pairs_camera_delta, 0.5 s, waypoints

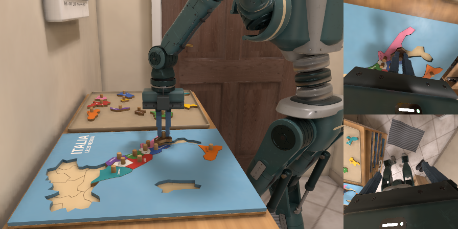R 370 -413 1364, 0 95 32, 81 -19 55, 110. L -23 48 883, 0 95 31, 100 0 1, 10. Base. Camera 375, 0 -95 -32

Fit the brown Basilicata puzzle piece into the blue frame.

R: position x=+0 y=+0 z=+0 | L: position x=+0 y=+5 z=+1 grip=-10 | base forward=+0 left=+0 turn_left=+0.0
